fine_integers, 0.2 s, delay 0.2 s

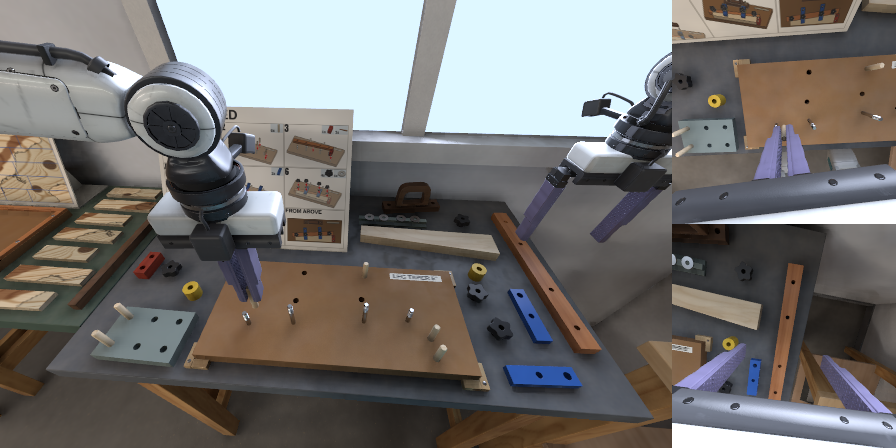R 502 -403 112, 0 0 -100, 0 -100 0, 128. L 362 138 110, 0 1 -100, 5 -100 -1, 9. Base. Camera 153 3 440, 74 3 -67, 3 -100 0
50216,-40261,11191,31412,-7,9,12800,36233,13781,10976,-31282,-820,39,860,0,0,0

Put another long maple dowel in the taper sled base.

50195,-40280,11189,31428,-7,8,12800,38664,4107,10989,-31394,-812,-27,0,2,-3,0
